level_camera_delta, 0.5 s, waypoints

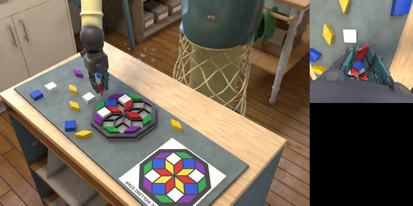R -232 895 1128, 1 100 1, 86 -1 52, 26. Base. Camera 987, -1 66 75, 100 1 0

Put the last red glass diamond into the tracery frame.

R560501396500542500494 B500500500
